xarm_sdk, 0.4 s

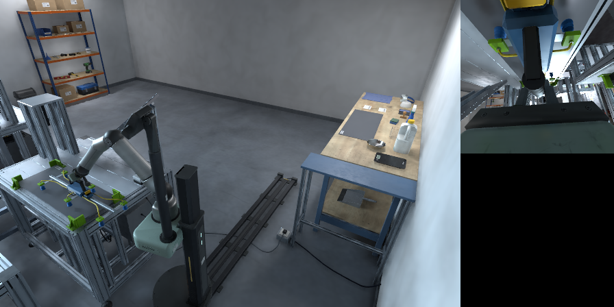R 721 -17 105, 72 -16 -68, 22 98 0, 25. Base. Camera -723 1000 1144, 29 -81 -50, -94 -34 0
arm.set_servo_cartesian([720.7, -17.2, 104.9, 179.9, 47.3, 167.2])
arm.set_gripper_position(192)
base.move(0.0, 0.0, 0.0)

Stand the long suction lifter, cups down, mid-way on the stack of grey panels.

arm.set_servo_cartesian([774.0, -26.5, 160.8, 180.3, 48.2, 167.5])
arm.set_gripper_position(0)
base.move(-0.2, 0.0, 0.0)
